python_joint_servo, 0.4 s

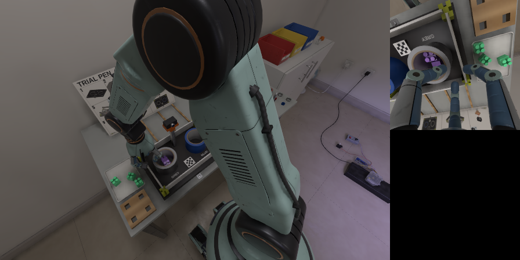R joints -18 18 118 -5 37 -21, 378 123 124, -2 -2 -100, 73 68 -3, 37, tips 0 -27 147, 23 13 146, -23 13 147. Torso joints 270. Base. Camera 31 163 710, 46 -38 -80, -63 -78 0
arm.servo_j([-0.309, 0.318, 2.066, -0.090, 0.650, -0.373])
arm.gripper.move(0.037)
arm.move_thumb(0.000, -0.027, 0.147)
arm.move_index(0.023, 0.013, 0.146)
arm.move_middle(-0.023, 0.013, 0.147)
torso.move(0.270)
base.move(0.000, 0.000, 0.000)

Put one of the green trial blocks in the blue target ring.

arm.servo_j([-0.467, 0.467, 1.874, -0.102, 0.684, 0.101])
